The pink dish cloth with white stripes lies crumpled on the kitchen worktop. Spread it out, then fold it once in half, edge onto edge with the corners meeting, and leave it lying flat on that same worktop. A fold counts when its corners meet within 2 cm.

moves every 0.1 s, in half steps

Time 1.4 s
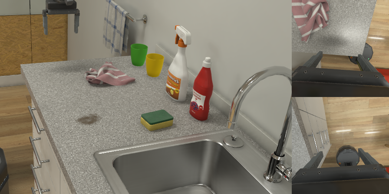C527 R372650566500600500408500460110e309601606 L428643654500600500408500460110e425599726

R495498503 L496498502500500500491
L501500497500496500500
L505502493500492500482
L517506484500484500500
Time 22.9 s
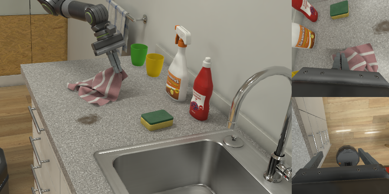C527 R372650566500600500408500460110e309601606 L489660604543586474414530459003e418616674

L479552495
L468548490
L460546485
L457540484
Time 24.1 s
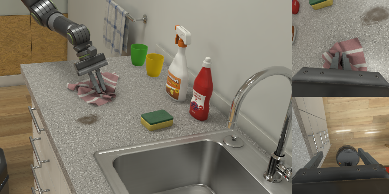C527 R372650566500600500408500460110e309601606 L475676598544586474414531458018e408628672

L495482503
L494470506500500500509
L499458507498498505500
L510448510496494509500
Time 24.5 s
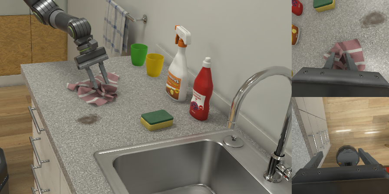C527 R371650566500600500408500460110e309601606 L475669599542587474414528457034e410627674

L527452513492490518500
L542462514489488526500
L549468515490488528500
L545470512491488525503
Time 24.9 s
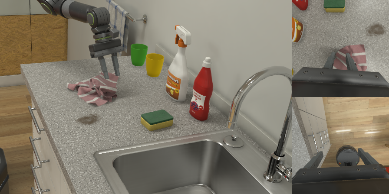C527 R372650566500600500408500460110e309601606 L485662602527592471415509448034e418615672

L532476510492490518500
L518482508495494512500
L506490506
L497494504498500501500
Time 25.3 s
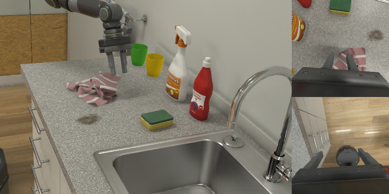C527 R372650566500600500408500460110e309601606 L490659602521593469417500445037e421606667

hold
hold
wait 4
L493496504
hold
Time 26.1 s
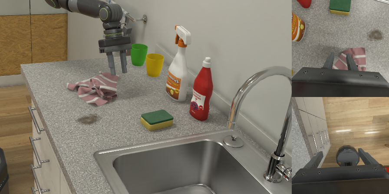C527 R372650566500600500408500460110e309601606 L490659602521592468416500445037e421606668

hold
hold
L492496515501494502500
L491498530505488504500
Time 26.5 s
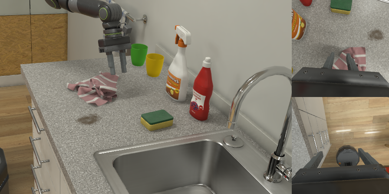C527 R372650566500600500408500460110e309601606 L489659604521593470418500442037e421607669

L489504551506482508500
L489506567508476511500
L488508579510472515500
L485508583513470516500
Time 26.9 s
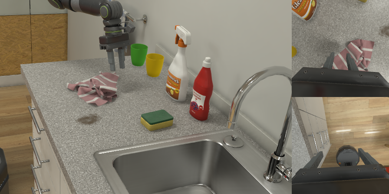C527 R372650566500600500408500460110e309601606 L488661619517597480431497428037e423610678

L485508583512470514500
L486506580510470515503
L485508583511470517500
L485508583512470514500
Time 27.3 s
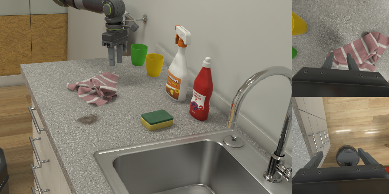C527 R372650566500600500408500460110e309601606 L485664637509599492449497414040e424611689

L485508578512472514500
L486506571509474513500
L488502554507480510500
L491500534506488506500
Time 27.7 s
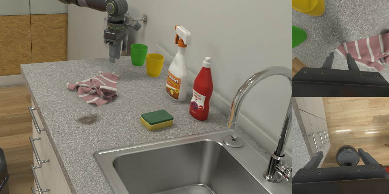C527 R372650566500600500408500460110e309601606 L483665650501600499465500406040e425610697

L493498517502494504500
L495498507
hold
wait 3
L498498501
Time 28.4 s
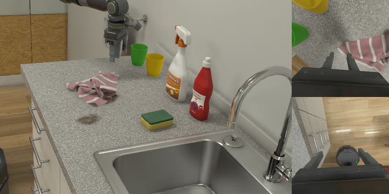C527 R372650566500600500408500460110e309601606 L483666651500600500467500406040e425610698

hold
hold
hold
L495510503500500500495
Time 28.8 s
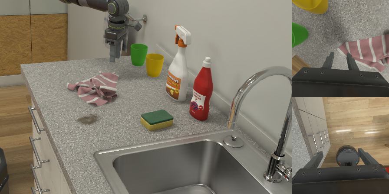C527 R372650566500600500408500460110e309601606 L483666651500600500467500406040e425610698

L494526506500500500493
L494544506
L495554507
L494550506
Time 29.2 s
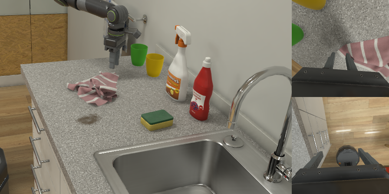C527 R372650566500600500408500460110e309601606 L483675652499600500467500406033e424613696

L495540503
L495526503
L495510503502500499490
L496502500
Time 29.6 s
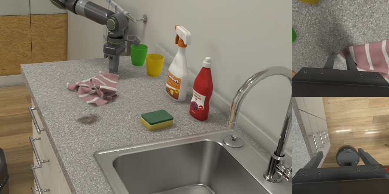C527 R372650566500600500408500460110e309601606 L483682652500600500467500406033e422615693

L495500498500500500479
L494500497
L494500497500500500468
L495500498
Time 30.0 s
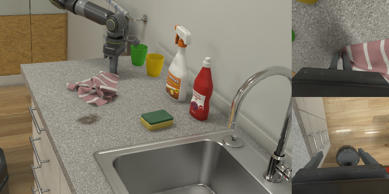C527 R371650566500600500408500460110e309601606 L483682651500600500466500406006e422615692

L495500498
L494500497
hold
L492500498
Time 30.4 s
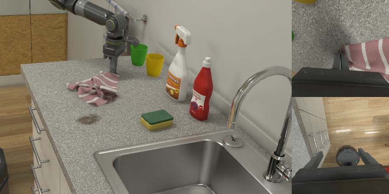C527 R371650566500600500408500460110e309600606 L482682651500600501466500406002e422615692

L492498498
L493488504
L493472513
L493448524
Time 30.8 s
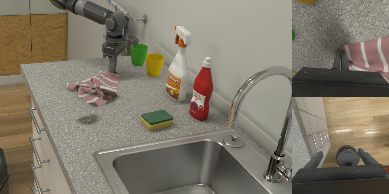C527 R372650566500600500408500460110e309601606 L482679651500600501466501406002e422615694

L485432535
L473434546
L462448557
L456474558
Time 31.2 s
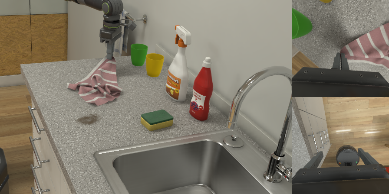C527 R372650566500600500408500460110e309601606 L477667660500600501466501406002e424610712

L459498554
L464524547
L468540542
L471546538
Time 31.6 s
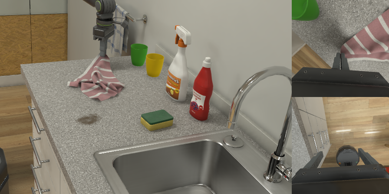C527 R371650566500600500408500460110e309600606 L469671671500600501466500406002e422607726

L473542535
L478532527
L485518519499500498522
L491506509
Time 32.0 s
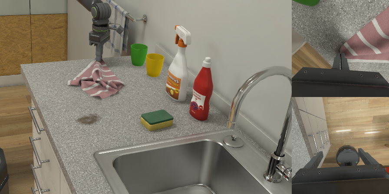C527 R371650566500600500408500460110e309600606 L465679676500600500467500406002e419609732

L495496503500500500530
hold
L498490501
L496480502
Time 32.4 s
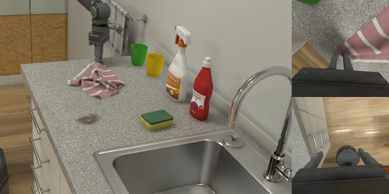C527 R372650566500600500408500460110e309600606 L465678677500600500467500406025e419608732

L496470500
L492454486499504498500
L486442469498512496500
L477444444498520496500
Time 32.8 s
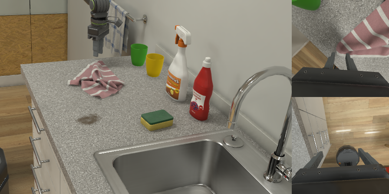C527 R372650566500600500408500460110e309600606 L464669673501600500463500407032e421602733

L471452425495526496500
L467456413494530494503
L465458410494532494500
L464458408494532494500
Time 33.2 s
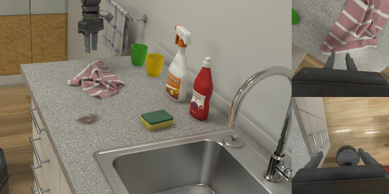C527 R371650566500600500408500460110e309600606 L458660655505600496443499418032e423607724

L465458410494532494500
L465460414495530496500
L466464420495526496500
L474472439495520496500
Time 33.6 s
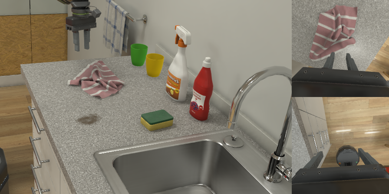C527 R372650566500600500408500460110e309601606 L451652635507599491426499433035e422615707

L485480463496514497500
L491490484499508498500
L495496498
hold
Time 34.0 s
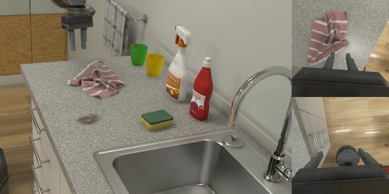C527 R372650566500600500408500460110e309601606 L449649630508599489422499438035e421617702

hold
L493518490503506501500
L489542479506514503500
L483566468510522506500
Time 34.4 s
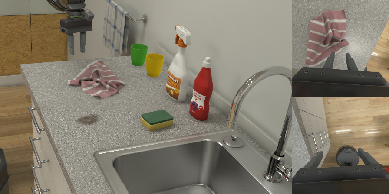C527 R371650566500600500408500460110e309601606 L448654628506599491419499442035e419621698

L481582460513528507500
L480588463512526505500
L483584473509520504500
L491570487505512502500
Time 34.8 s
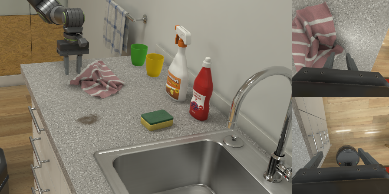C527 R372650566500600500408500460110e309601606 L445673620500600499409499458035e410630684

L496554497
L496534502
L496518502499500498489
L498506501
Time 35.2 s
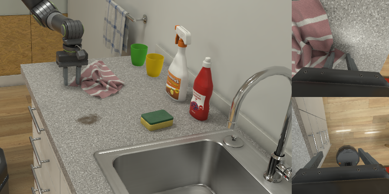C527 R372650567500600500408500460110e309601606 L445681619500600500408500460035e407632683

L500504504500500500490
L502502504
L502502504501500502490
L503502505501500502490
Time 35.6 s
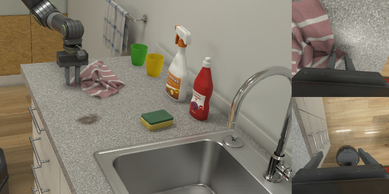C527 R371650566500600500408500460110e309600606 L445681619501600500408500460025e407632682

L503502505498498501490
L503502505
L500502504501500502493
L500502504501500502493
